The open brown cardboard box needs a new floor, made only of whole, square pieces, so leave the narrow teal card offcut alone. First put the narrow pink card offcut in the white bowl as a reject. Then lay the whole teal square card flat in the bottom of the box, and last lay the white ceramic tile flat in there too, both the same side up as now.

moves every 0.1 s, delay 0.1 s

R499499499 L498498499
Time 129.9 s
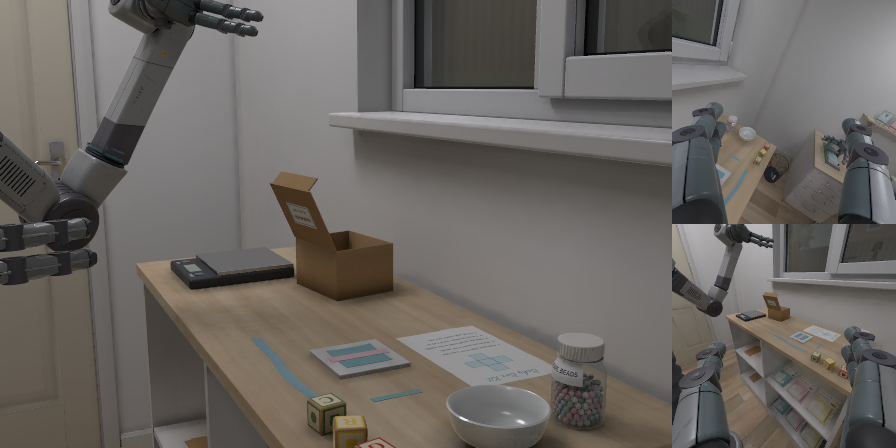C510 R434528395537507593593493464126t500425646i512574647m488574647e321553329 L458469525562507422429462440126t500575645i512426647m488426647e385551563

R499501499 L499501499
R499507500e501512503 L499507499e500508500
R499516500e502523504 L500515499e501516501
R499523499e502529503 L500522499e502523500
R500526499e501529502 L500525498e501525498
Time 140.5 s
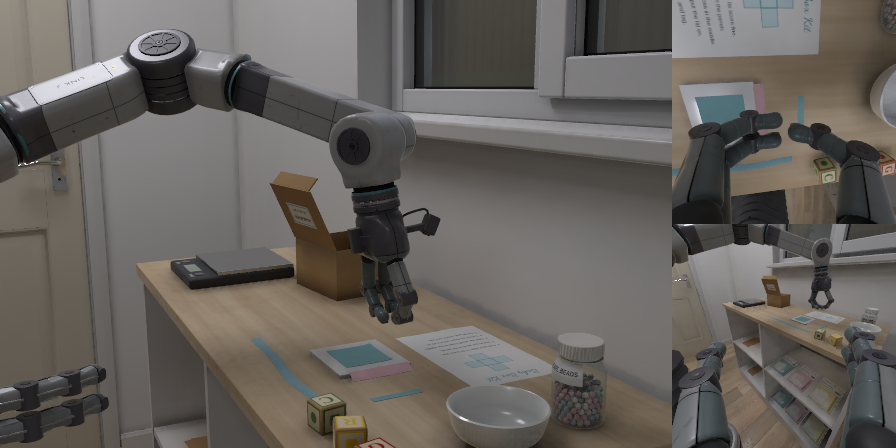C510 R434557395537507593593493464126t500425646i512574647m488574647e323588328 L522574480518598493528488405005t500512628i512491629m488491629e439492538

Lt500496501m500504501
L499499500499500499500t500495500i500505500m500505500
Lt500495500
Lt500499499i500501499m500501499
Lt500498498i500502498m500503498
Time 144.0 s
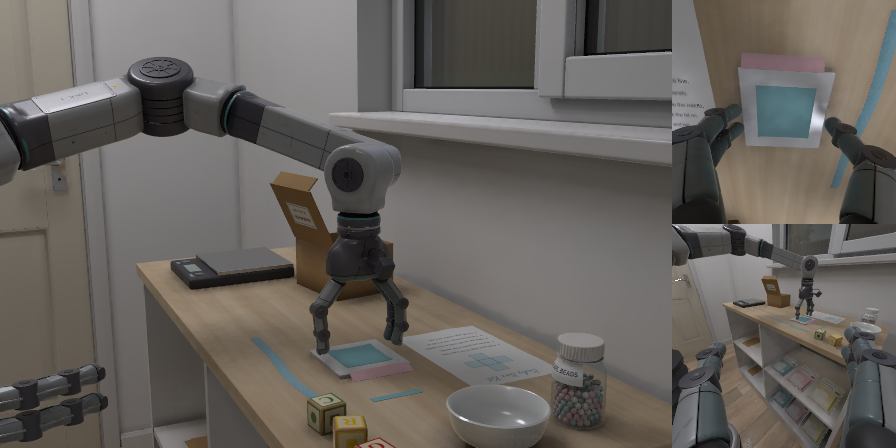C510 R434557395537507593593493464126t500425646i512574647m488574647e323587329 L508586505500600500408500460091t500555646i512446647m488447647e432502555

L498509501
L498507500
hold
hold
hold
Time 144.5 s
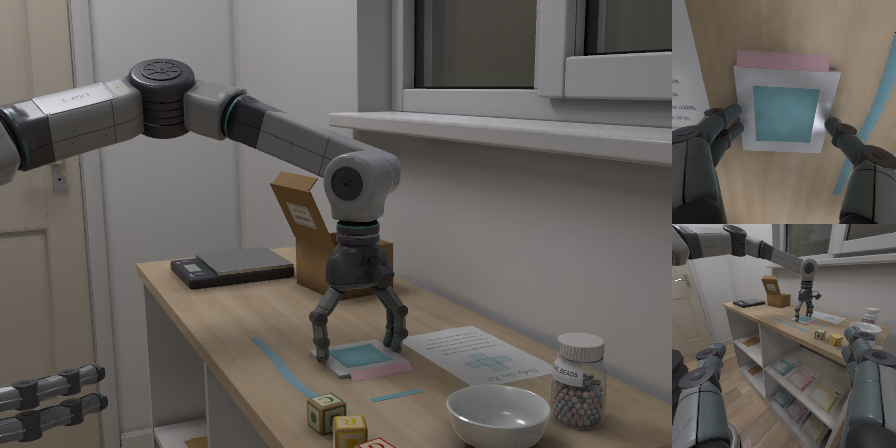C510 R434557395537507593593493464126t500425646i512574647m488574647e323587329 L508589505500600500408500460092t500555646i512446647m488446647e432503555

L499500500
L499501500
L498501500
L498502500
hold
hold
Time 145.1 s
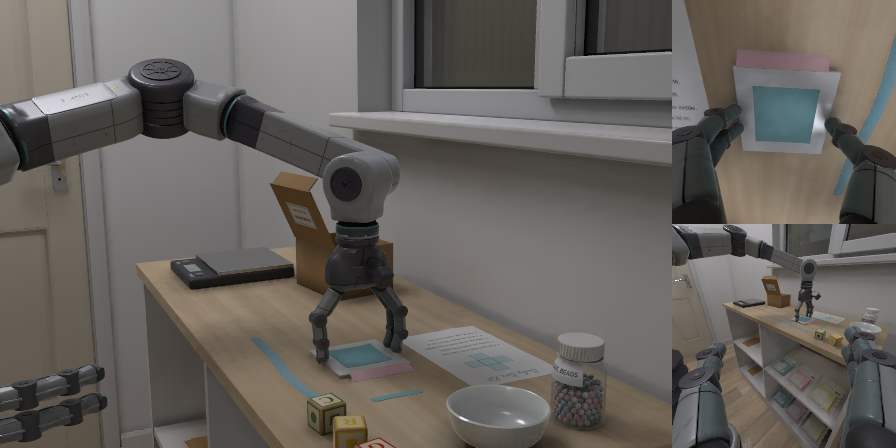C510 R434557395537507593593493464126t500425646i512574647m488574647e323587329 L508589505500600500408500460092t500555646i512446647m488446647e432503555

L499502500
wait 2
Lt500497500i500503500m500503500
Lt500491500i500508500m500508500
Lt500488497i500512497m500512497
L498502500i500513495m500513495
Lt500497500i500507498m500507498
Lt500493502i500506503m500506503
Lt500485502i500510504m500510504
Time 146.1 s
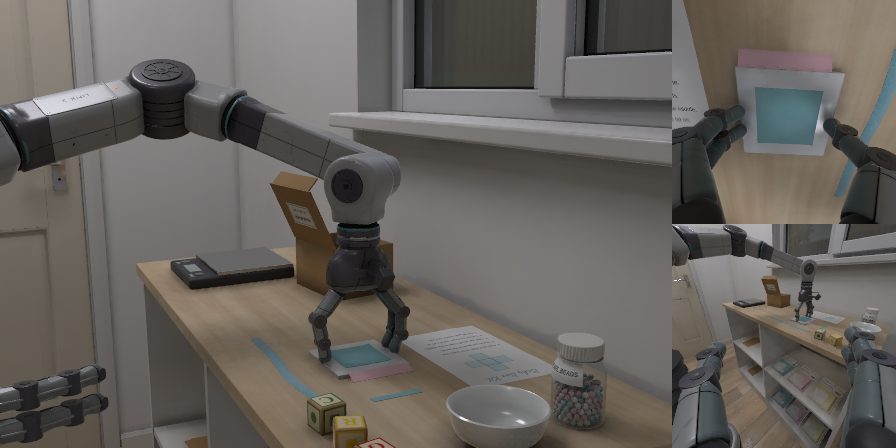C510 R434557395537507593593493464126t500425646i512574647m488574647e323587329 L508590505500600500408500460085t500553644i512451643m488451643e433503555

Lt500480500i500514502m500514502
hold
Lt500480499i500517500m500517500
hold
L498502501t500479499
L496499504
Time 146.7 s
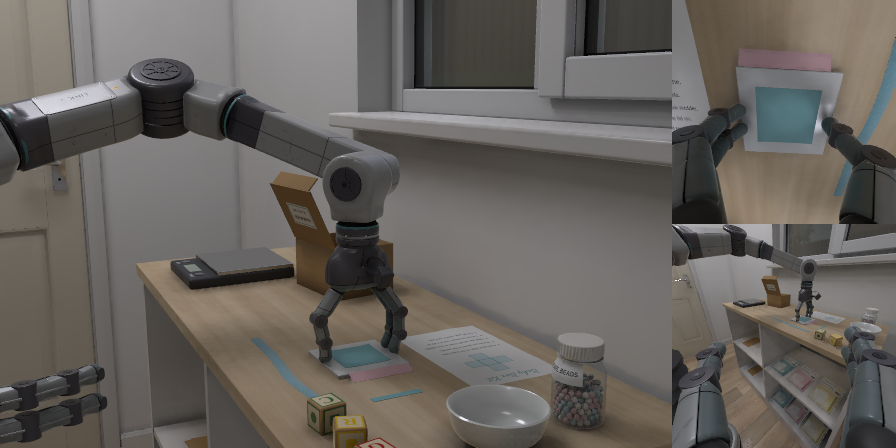C510 R434557395537507593593493464126t500425646i512574647m488574647e323587329 L508589505501600500408501460083t500551645i512451646m488451646e432503555

L495495508
L492494514
L490495519
L490498518
L492500513
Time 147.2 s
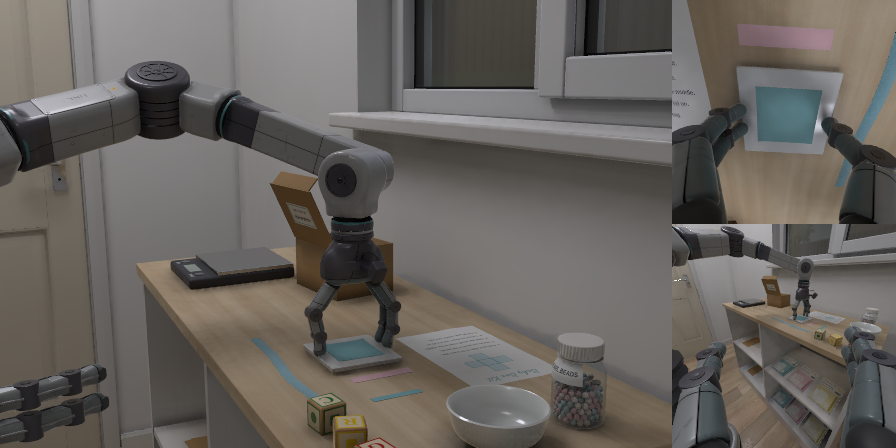C510 R434557395537507593593493464126t500425646i512574647m488574647e323587329 L505589512500600500408500460083t500551646i512451647m488451647e428504561

L495500507
hold
hold
hold
Lt500483499i500513499m500513499
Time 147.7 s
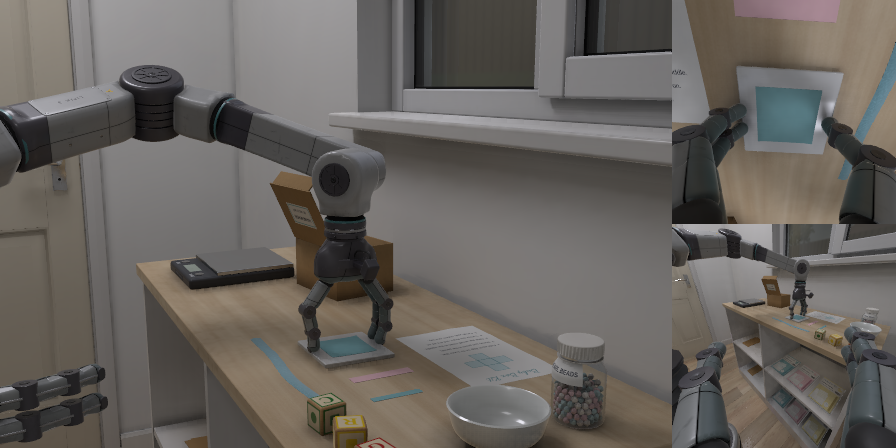C510 R434557395537507593593493464126t500425646i512574647m488574647e323587329 L504589514500600500408500460083t500551645i512451647m488451647e426505562

Lt500494500i500505500m500505500
Lt500501500i500499500m500499500
hold
Lt500503500i500497500m500497500
Lt500504500i500496500m500496500
Lt500506500i500493500m500493500
Lt500504500i500493500m500493500
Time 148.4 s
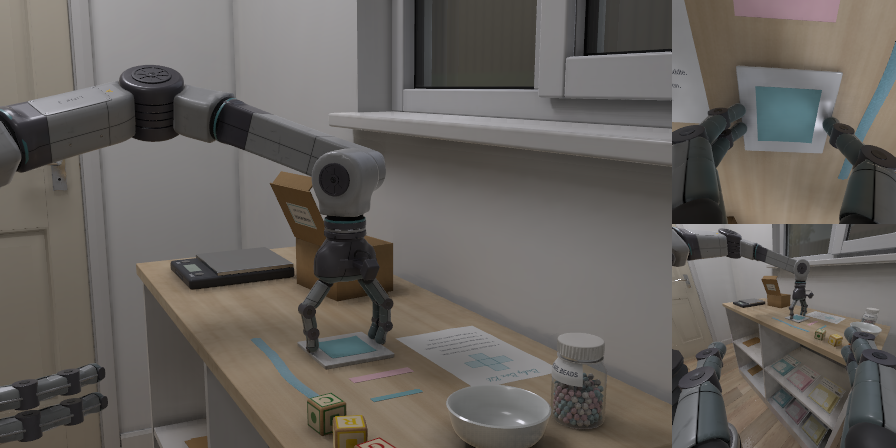C510 R434557395537507593593493464126t500425646i512574647m488574647e323587329 L504589514500600500408500460088t500554646i512449647m488449647e426505562

Lt500502500i500495500m500496500
Li500499500m500500499
Li500501500m500501500
hold
L499497499
L500487499t500499500
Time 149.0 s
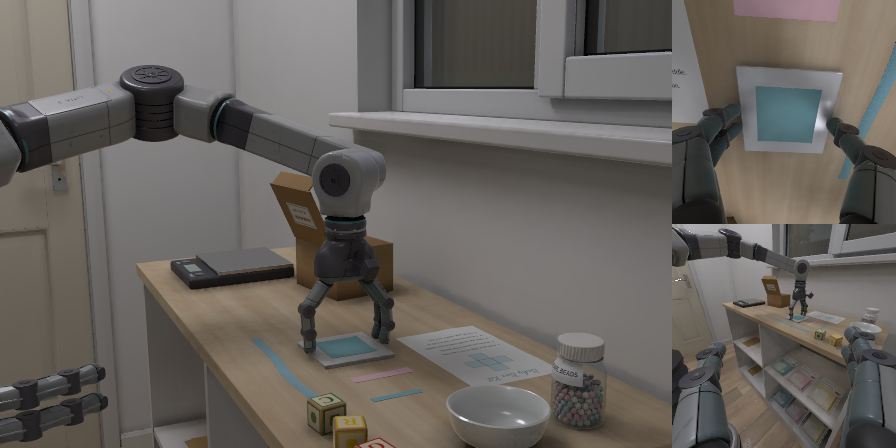C510 R434557395537507593593493464126t500425646i512574647m488574647e323587329 L504589514500600500408500460096t500557646i512444647m488444647e427505562

L500475497500499500500t500498500i500501500m500502500
L500478495500493500500t500493500i500507500m500507500
L501489494500486500500t500489500i500511500m500511500
L503496493500482500500t500490499i500511498m500512497e507498492
L504498491501482500500t500493498i500511493m500512492e509499490
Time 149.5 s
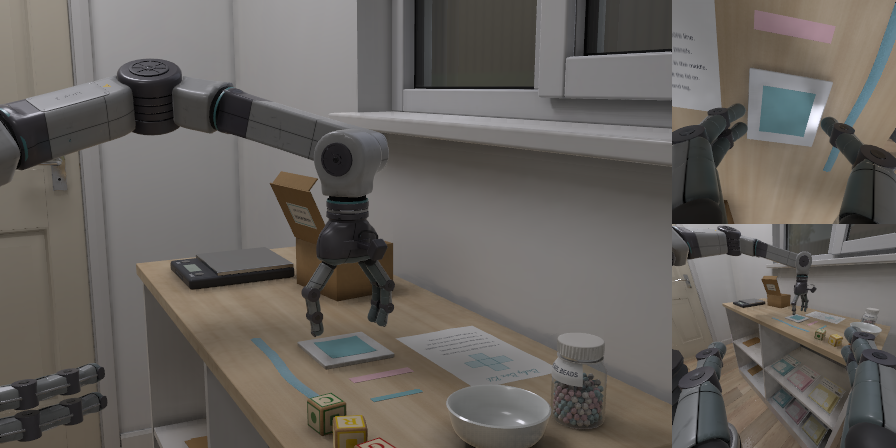C510 R434557395537507593593493464126t500425646i512574647m488574647e323588329 L505582512500600500417500445076t500547645i512454646m488455646e427502561

L503499490501482500500t500496497i500512487m500513486
L503499490500481499500t500496495i500512486m500511487
L503499490500481499500t500494492i500511491m500510492
L503499491500481500500t500490488i500510496m500510497
L503499490500482500500t500489490i500509499m500506499
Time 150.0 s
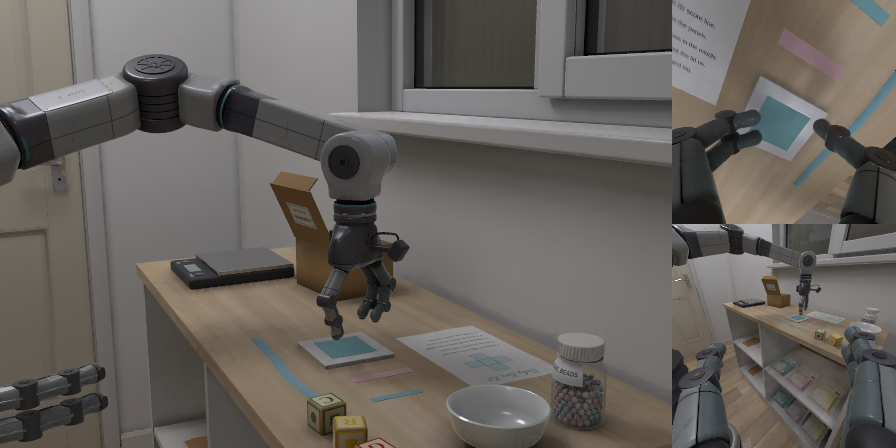C510 R434557395537507593593493464126t500425646i512574647m488574647e323588328 L508582507500600500440500420048t500537636i512472631m488473631e430500556

L503500490500482500500t500492493i500506499m500505499
L503500490500482499500t500494497
L503500490500482499500t500495500
L504500490500481500500t500495500m500501500
L504500490500482500500t500496500
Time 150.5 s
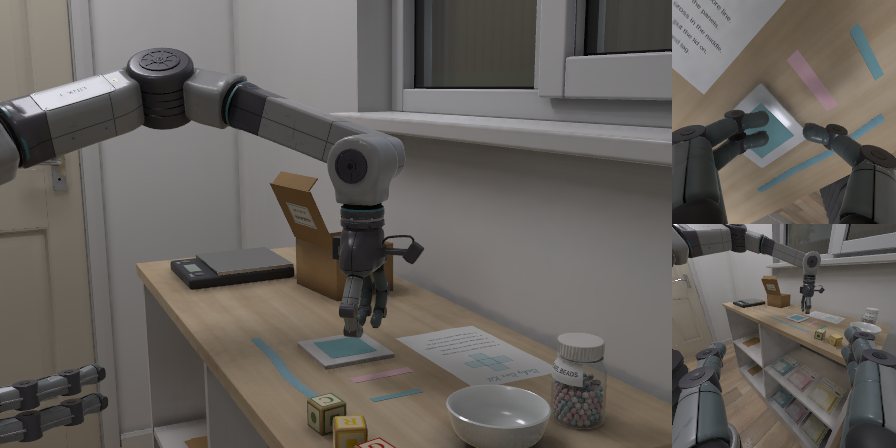C510 R434557395537507593593493464126t500425646i512574647m488574647e323588328 L510583502500600500471500404031t500526630i512478631m488477630e434499551

L504501489500482500500
L504500490500482499500
L503500490500481499500
L503501490500482500500
L503501491500482500500
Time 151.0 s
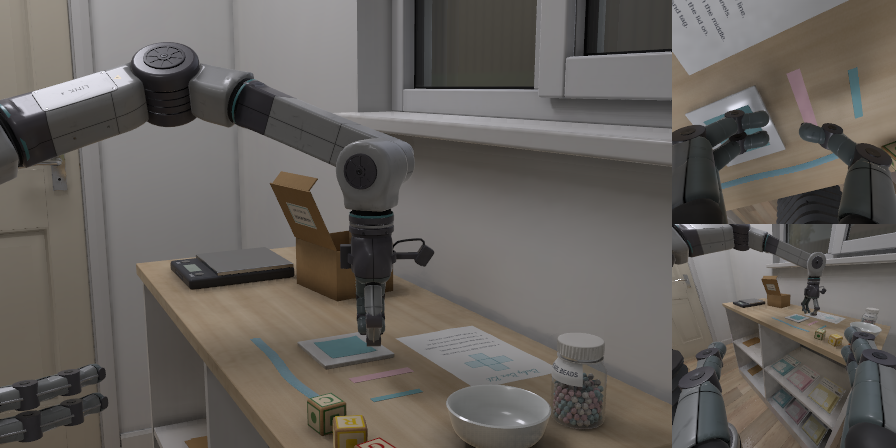C510 R434557395537507593593493464126t500425646i512574647m488574647e323588328 L513585496500600500508500400029t500524629i512478631m488478631e437497545

L503502492500482500500e508504489
L503503492500482500500
L503504491500483500500
L502508493500486499500
L500513495500489499500
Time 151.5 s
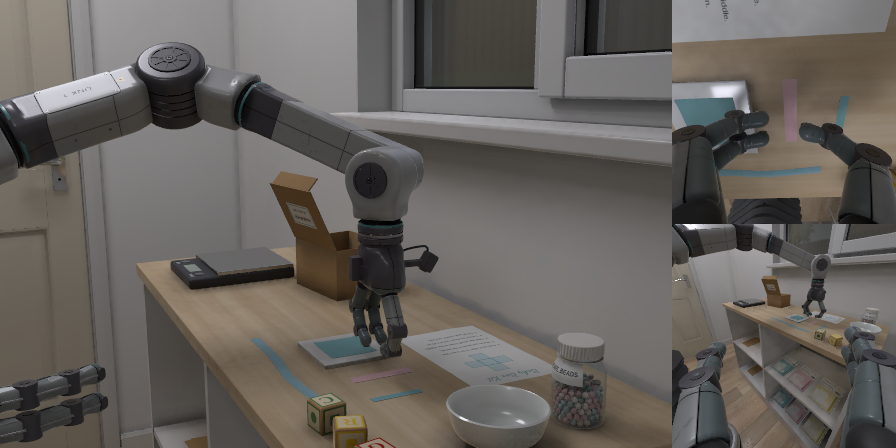C510 R434557395537507593593493464126t500425646i512574647m488574647e323588328 L515588492500600500535500406029t500524629i512478631m488478631e440498541

L499510498500494500500
L499503500
hold
hold
L499503499
L499507498
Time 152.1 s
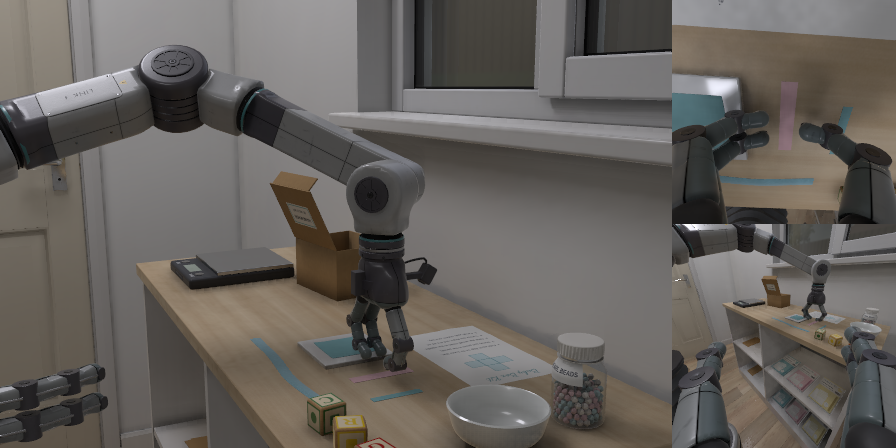C510 R434557395537507593593493464126t500425646i512574647m488574647e323588328 L515591492500600500540500408029t500524629i512478631m488478631e441499540

L499508499
L498505500
L498502500
hold
hold
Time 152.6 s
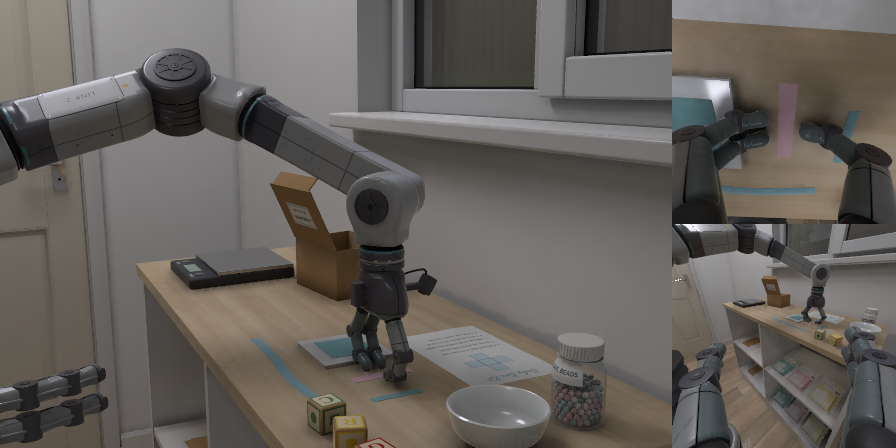C510 R434557395537507593593493464126t500425646i512574647m488574647e323588328 L515595491500600500540500408029t500524629i512478631m488478631e441500539

hold
L499499500
L499500500
L499501500
Li500501500m500501500
L499501500t500498499i500503499m500503499
Lt500497499
L499501500t500497499m500503499
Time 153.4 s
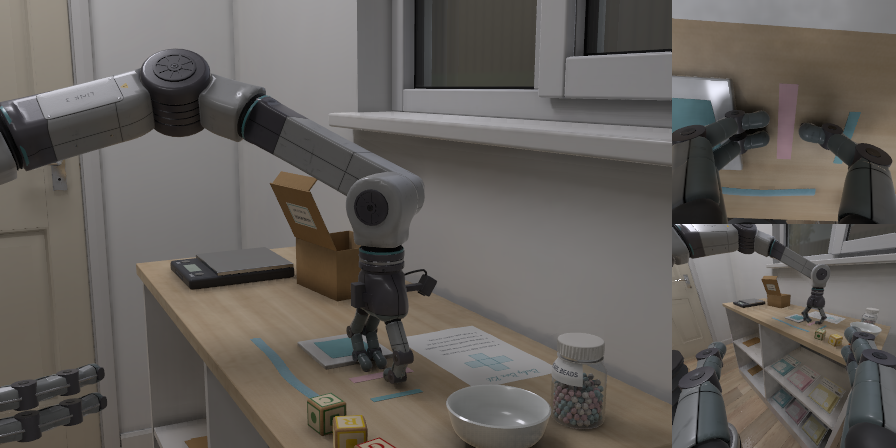C510 R434557395537507593593493464126t500425646i512574647m488574647e323588328 L515595491500600500540500408026t500523628i512479630m488479630e442501539

Lm500501500
Lt500500501i500500501m500500501
Li500499501m500499501
Lt500501501
L498501500t500499500i500502500m500502500
Lt500496499i500504500m500504500
Lt500494498i500506499m500506499
Lt500494498i500505499m500505499
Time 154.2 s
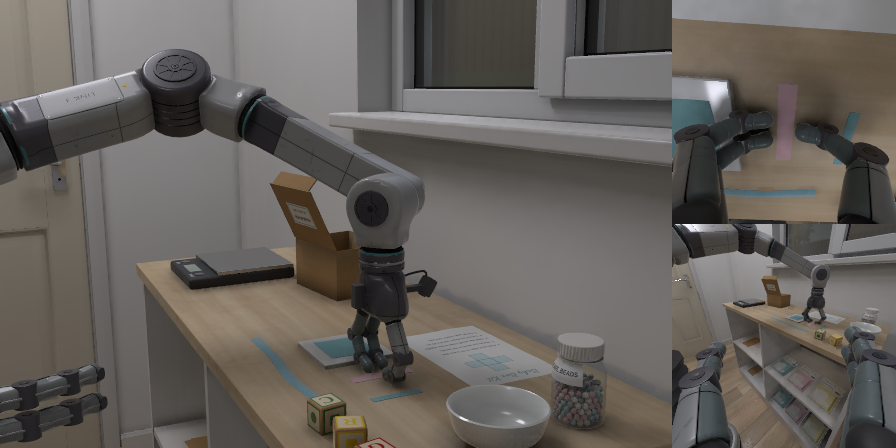C510 R434557395537507593593493464126t500425646i512574647m488574647e323588328 L515595491500600500540500408017t500517627i512483629m488484629e442501539

Lt500495499i500505499m500504499
Li500504500m500504500
L499498500t500497500i500504500
Lt500497500i500503500m500504500
Lt500497500i500504500m500504500
